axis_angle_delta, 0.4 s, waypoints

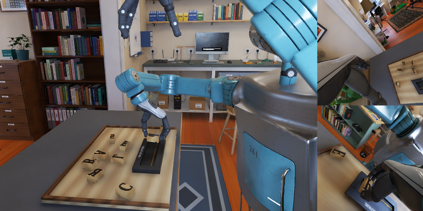R 405 -297 921, 11 -2 -99, -92 38 -11, 40, tips 15 20 124, 21 74 125, 4 75 125. L 471 -43 1283, 0 0 -100, -100 0 0, 96, tips 15 12 123, 21 -106 124, 4 -106 125. Base. Camera 606 476 1280, -26 -92 -29, -96 28 -1

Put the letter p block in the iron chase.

right position: -0.3 -0.3 -1.1; rotation: 0.61 0.77 0.17 2.0; gripper: 2.5; thumb: 0.1 1.8 -0.4; index: 0.0 -1.2 -0.3; middle: 0.0 -0.7 -0.2
left position: 0.0 0.0 0.0
base: 0.0 0.0 0.0
